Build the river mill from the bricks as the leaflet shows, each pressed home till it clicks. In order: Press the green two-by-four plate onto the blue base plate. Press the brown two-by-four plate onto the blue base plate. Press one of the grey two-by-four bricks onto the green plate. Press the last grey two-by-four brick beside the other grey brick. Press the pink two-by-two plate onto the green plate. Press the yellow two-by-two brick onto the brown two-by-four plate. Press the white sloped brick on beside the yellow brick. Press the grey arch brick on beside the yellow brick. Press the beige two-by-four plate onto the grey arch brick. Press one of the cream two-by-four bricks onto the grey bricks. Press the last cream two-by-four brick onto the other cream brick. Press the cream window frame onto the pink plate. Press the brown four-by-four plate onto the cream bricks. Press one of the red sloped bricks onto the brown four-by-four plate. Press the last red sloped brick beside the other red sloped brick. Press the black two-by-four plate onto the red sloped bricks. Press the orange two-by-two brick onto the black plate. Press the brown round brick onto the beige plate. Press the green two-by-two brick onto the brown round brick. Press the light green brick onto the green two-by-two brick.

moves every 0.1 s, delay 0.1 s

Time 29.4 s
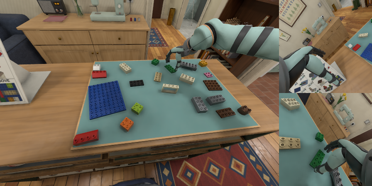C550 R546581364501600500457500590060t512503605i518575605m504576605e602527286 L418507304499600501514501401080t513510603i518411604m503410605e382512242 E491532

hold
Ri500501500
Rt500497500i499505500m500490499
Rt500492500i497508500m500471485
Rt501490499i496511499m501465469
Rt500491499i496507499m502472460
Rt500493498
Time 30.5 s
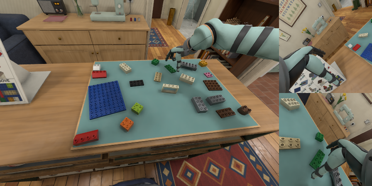C550 R546581364501600500457500590060t513490603i513588604m505537563e602527286 L418507304499600501514501401080t513510603i518411604m503410605e382512242 E491532

Rt500508501i500492500
R500498499500502500500t500512497i500483491
R500498499500505500500t500515490i500484489
R500498499500508500500t500513487i500488488
R500497499500511500500t500510489i500497494
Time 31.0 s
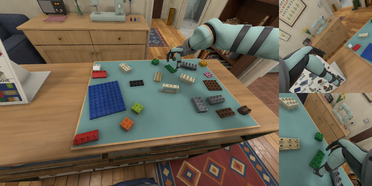C550 R546581364500600500460501592041t513501601i513572598m505537563e602526286 L418507304499600501514501401080t513510603i518411604m503410605e382512242 E491532

R500496499500515500500t500504494i500496497
R500497498500517500500t500504498
R500497498501517500500t500501500m500500499
R500496499501517500500t500502500
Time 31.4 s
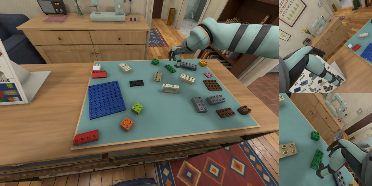C550 R546580364500600499481501598029t513510591i513567591m505537563e601524287 L418507304499600501514501401080t513510603i518411604m503410605e382512242 E491532

R500496499500517500500
R500496499500518500500
R500497499500518500500
R501497499500517499500
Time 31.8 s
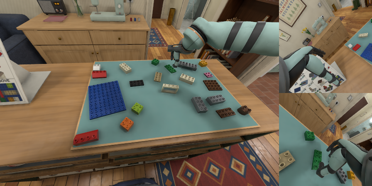C550 R545579364500600500507500600027t513512591i513567591m505537562e597522288 L418507304499600501514501401080t513510603i518411604m503410605e382512242 E491532

R501497498500517499500
R500496498500518500500
R500496498500518500500
R500497499500517500500
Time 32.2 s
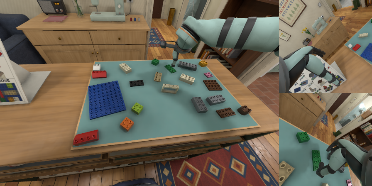C550 R546578363500600500534500594027t513512591i513567591m505537562e592520290 L418507304499600501514501401080t513510603i518411604m503410605e382512242 E491532

R501497499500517500500
R501496499500518499500
R500496499500518499500
R500497499500517500500
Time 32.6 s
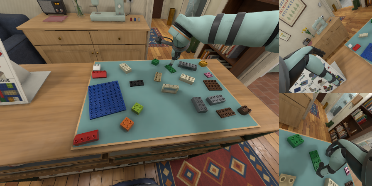C550 R546578363500600500558500581027t513512591i513567591m505537562e586518293 L418507304499600501514501401080t513510603i518411604m503410605e382512242 E491532

R501497499500517500500
R501496499500517500500
R501497498500515500500
R501497499500513499500
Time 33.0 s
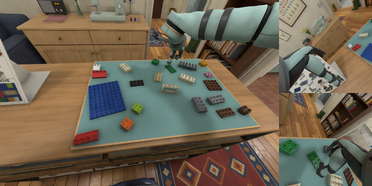C550 R546577364499600500575501566027t513512591i513567591m505537562e579517295 L418507304499600501514501401080t513510603i518411604m503410605e382512242 E491532

R500497499500511499500
R500497499500509500500
R501497499500507500500
R501498498500505500500
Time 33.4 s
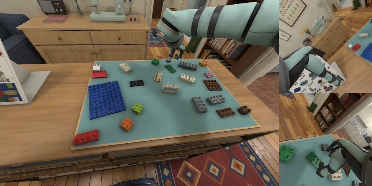C550 R546576364500600500587501549027t513512591i513567591m505537562e575517296 L418507304499600501514501401080t513510603i518411604m503410605e383512242 E491532

R501499498500503500500
R501499499
hold
hold
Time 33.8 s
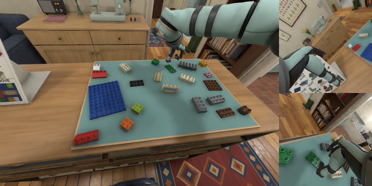C550 R546576363500600499590501544027t513512591i513567591m505537562e573517296 L418507304499600501514501401080t513510603i518411604m503410605e382512242 E491532

R500502499t500502499i500498500
R500507499
R499510498t500501500
R499512498t500502500i500498500
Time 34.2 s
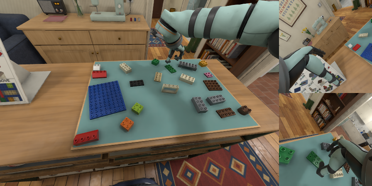C550 R545578364500600499590500544025t513513590i513565591m505537562e573518297 L418507304499600501514501401080t513510603i518411604m503410605e382512242 E491532

R500513498t500500501i500500501
R500513498
R501512499t500499500i500501500
R501510499
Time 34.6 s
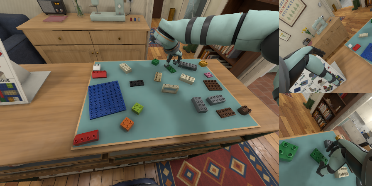C550 R545584363500600499590500544024t513514591i513565592m505537562e573521298 L418507304499600501514501401080t513510603i518411604m503410605e382512241 E491532

R500506499
R500502499
hold
R501499499
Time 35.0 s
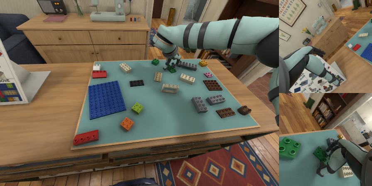C550 R545587363500600499590501544025t513514590i513565591m505537562e573523299 L418507304499600501514501401080t513510603i518411604m503410605e382512241 E491532

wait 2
R501499499
R501500500
R501501500
R501501499
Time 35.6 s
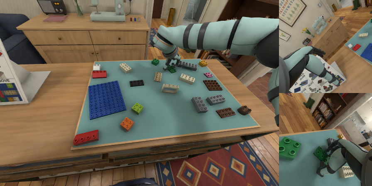C550 R545588364500600499590501544025t513514590i513565591m505537562e573523299 L418507304499600501514501401080t513510603i518411604m503410605e382512242 E491532

hold
hold
hold
R501499499
R501500499
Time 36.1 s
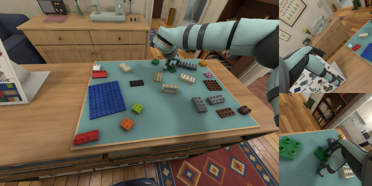C550 R545589364500600499590501544025t513514590i513565591m505537562e573523299 L418507304499600501514501401080t513510603i518411604m503410605e382512242 E491532

hold
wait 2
R501499498
R501500498
hold
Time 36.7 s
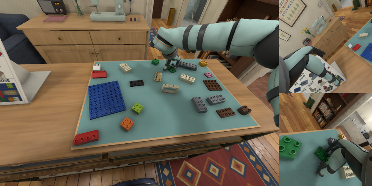C550 R545589364500600499590500544025t513514590i513565591m505537562e573524299 L418507304499600501514501401080t513510603i518411604m503410605e382512242 E491532

R500500499
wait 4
Rt501505500i501495501
hold
hold
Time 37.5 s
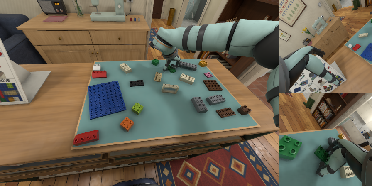C550 R545589364500600500590500544024t513514590i513565591m505537562e573524299 L418507304499600501514501401080t513510603i518411604m503410605e382513242 E491532

Ri500495500
Ri500495500
Rt500501500i500495500
Rt500503500i500495500
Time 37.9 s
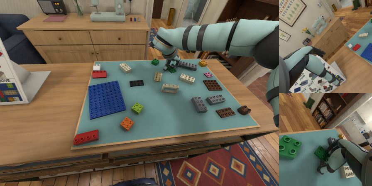C550 R545589364500600499590500544018t514518590i514559591m505537562e573524299 L418507304499600501514501401080t513510603i518411604m503410605e382513242 E491532

R501499499t500504500i500495500
R501498499t501505500i501495500
R501496499t500502500i500499500
R501493499t500504499i500497499
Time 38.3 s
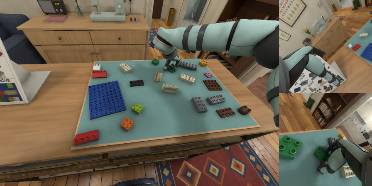C550 R545589364500600499590501544015t514519591i514555592m505537562e573524299 L418507304499600501514501401080t513510603i518411604m503410605e383513242 E491532

R501491499t500505498i500495498m500500497
R501490499i501495498
R500491499
R500491499m500500497
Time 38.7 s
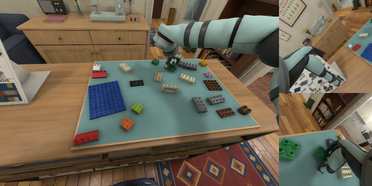C550 R545586364500600499590501544014t514520591i514555592m505537560e573522298 L418507303499600501514501401080t513510603i518411604m503410605e382512241 E491532

R500491499
R500492499
R501493498m500500497
R501495498
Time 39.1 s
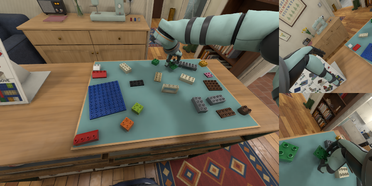C550 R545583364500600499590501544013t514520591i515555592m505537557e573520298 L418507304499600501514501401080t513510603i518411604m503410605e382512241 E491532

R501496499
hold
hold
R500499499
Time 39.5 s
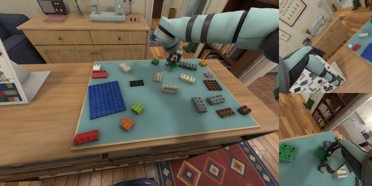C550 R545582364500600499590501544013t514520591i515555592m505537555e573520298 L418507304499600501514501401080t513510603i518411604m503410605e383512241 E491532

hold
R501500499
R501502499
R501504499
R500507499
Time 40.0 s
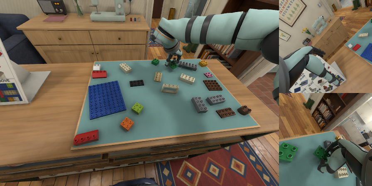C550 R545583364500600499590501544013t514520591i515555592m505537555e573520298 L418507304499600501514501401080t513510603i518411604m503410605e382512242 E491532

R500508498
R501508498
R502507499
R501506499
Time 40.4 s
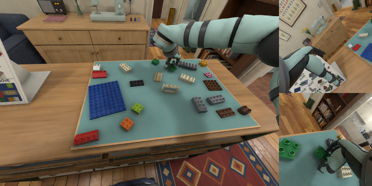C550 R545587364500600499590500544013t514520591i515555592m505537555e573522299 L418507304499600501514501401080t513510603i518411604m503410605e383512241 E491532

R501504499
R501502498
R501502498t501504499
hold
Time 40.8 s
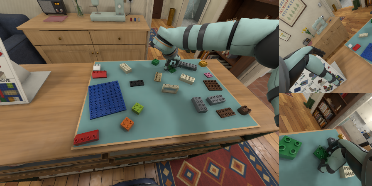C550 R545589364500600499590501544012t514521591i515555591m505537555e573523299 L418507304499600501514501401080t513510603i518411604m503410605e383513242 E491532

R502501500t500504499
hold
hold
Rt500503499
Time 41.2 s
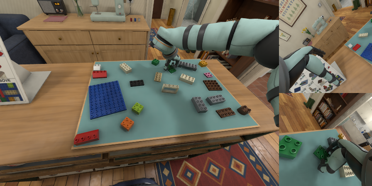C550 R545589364500600499590501544012t514521591i515555591m505537555e573524300 L418507304499600501514501401080t513510603i518411604m503410605e383513242 E491532

Rt500501499i500499500m500500503
R502502500t500498500i499504500m500499506
Rt500498500i499505500m500499506
Rt500498500m500500505
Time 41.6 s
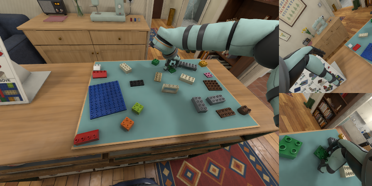C550 R545589364500600499590501544015t514520591i514558592m505536559e573524299 L418507304499600501514501401080t513510603i518411604m503410605e383513242 E491532

hold
hold
hold
hold
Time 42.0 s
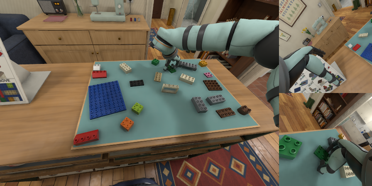C550 R545589364500600499590500544018t514518591i514560591m505536562e573524299 L418507304499600501514501401080t513510603i518411604m503410605e383513242 E491532

R501500500
hold
hold
hold
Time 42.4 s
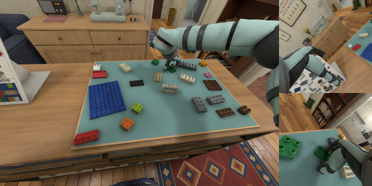C550 R545589364500600499590500544018t514518591i514560591m505536562e573524299 L418507304499600501514501401080t513510603i518411604m503410605e383513242 E491532

hold
hold
hold
R500499499
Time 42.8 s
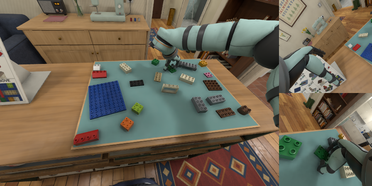C550 R545589364500600499590500544018t514519591i514560591m505536562e573524299 L418507304499600501514501401080t513510603i518411604m503410605e383513242 E491532

R500497499
R501494499
R501492499i500499500
R500491498
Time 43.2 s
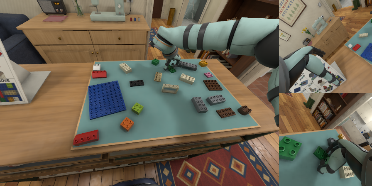C551 R545588364500600499590500544018t514519591i514560591m505536562e573523299 L418507304499600501514501401080t513510603i518411604m503410605e383512241 E491532

R500490498
R501491498
R501492499
R501494499
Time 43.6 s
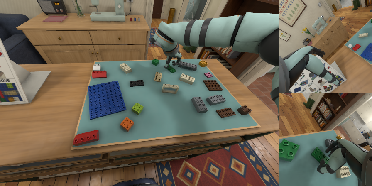C550 R545585363500600499590501544017t514519591i514560591m505536562e573521298 L418507303499600501514501401080t513510603i518411604m503410605e383512242 E491532

R501495499
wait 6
R501499499
hold
hold
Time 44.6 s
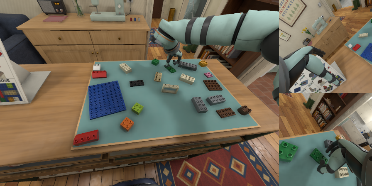C550 R545584363500600499590501544017t514519591i514560591m505536562e573520298 L418507304499600501514501401080t513510603i518411604m503410605e383512242 E491532

R501500499t500497500i500503500
R501501500t499495500i499505500
R501502500
R500504499501499500500
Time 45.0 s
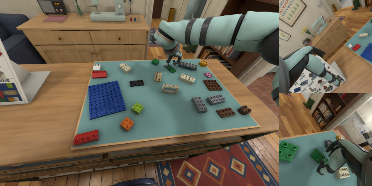C550 R545584364500600499590501544022t514515591i513563591m505536562e573521298 L418507304499600501514501401080t513510603i518411604m503410605e382512242 E491532

R500505499t500499500
R501504499
R501504499
R501505499
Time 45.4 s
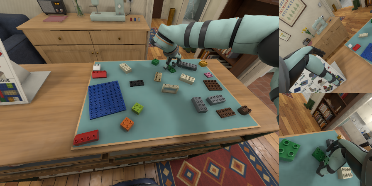C550 R545587364500600500589500545024t513514591i513565591m505536562e573522298 L418507304499600501514501401080t513510603i518411604m503410605e382512242 E491532

R501504499500499500500
R501503499
R501502499
R501501499
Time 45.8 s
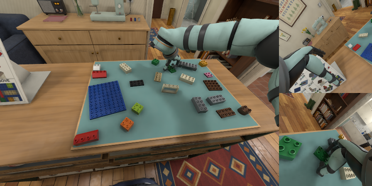C550 R545589364500600500589500546024t513514591i513565591m505536562e573523299 L418507304499600501514501401080t513510603i518411604m503410605e382512242 E491532

hold
hold
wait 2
Rt500505500i500495500
hold
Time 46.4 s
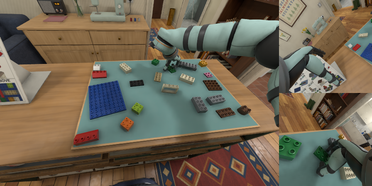C550 R546589364500600500589500546025t513514590i513565591m505536562e573524299 L418507304499600501514501401080t513510603i518411604m503410605e383513242 E491532

hold
Ri501496501
Ri500497501
hold
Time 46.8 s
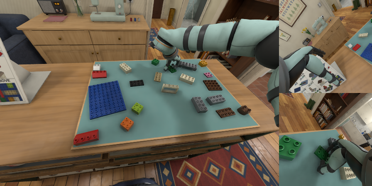C550 R546589364500600500589500546017t513518590i514560591m505536562e573524299 L418507304499600501514501401080t513510603i518411604m503410605e382513242 E491532

Rt501502500i500500501
Ri500497499
Rt501504499i501496499m500500497
Rt500503499i501495499
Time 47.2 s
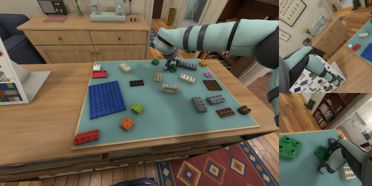C550 R546589364500600500589500546016t514519590i514558591m505536562e573524299 L418507304499600501514501401080t513510603i518411604m503410605e383513242 E491532

Rt500503499
Rm500500497
R501498499t500503500i500497500
R502495499m500500497
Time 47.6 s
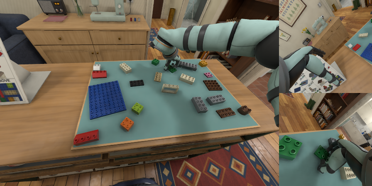C550 R545589364500600500589500546014t514520590i515557591m505537558e573524299 L418507304499600501514501401080t513510603i518411604m503410605e383513242 E491532

R502493499
R502492499
R501490499t500501499
R500490499i500499500m500500502
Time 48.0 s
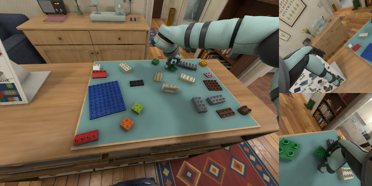C551 R546587364500600500589500546013t514521591i514556591m505536556e573522298 L418507304499600501514501401080t513510603i518411604m503410605e382512241 E491532

R500492499
R500494499m500500503
R501494499
Rt500500499m500500502
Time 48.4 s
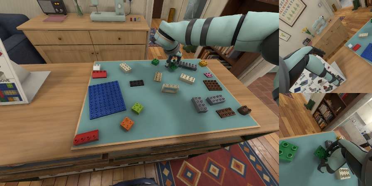C550 R546584364500600500589500546013t514521590i514556592m505536558e573521298 L418507304499600501514501401080t513510603i518411604m503410605e382512242 E491532

Rm500500502
Rt500499500
R500498499
Ri500499500m500500501
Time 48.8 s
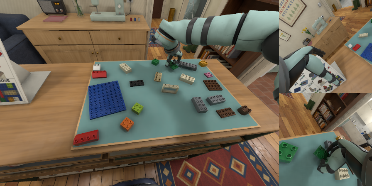C550 R546584364500600500589500546014t514520590i514556592m505536560e573520298 L418507304499600501514501401080t513510603i518411604m503410605e382512242 E491532

R500497498t500501500
R500494498
R501488499
R501483499
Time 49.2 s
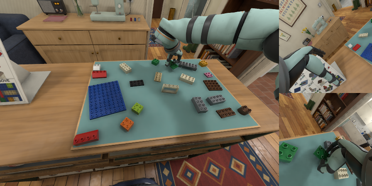C550 R545582364500600500589500546014t514520591i514556592m505536561e573520298 L418507304499600501514501401080t513510603i518411604m503410605e382512241 E491532

R499479498
R496475496500501500500
R489478492
R478486486500502500500
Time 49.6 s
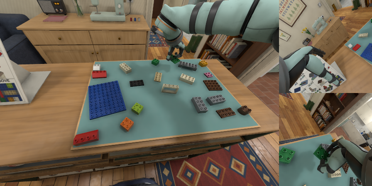C550 R544573363500600500589500545014t514520591i514556592m505536561e572515296 L418507304499600501514501401080t513510603i518411604m503410605e382512241 E491532

R471493483500503500500
R468497482499503500500
R468498481499503500500
R468497481500503500500
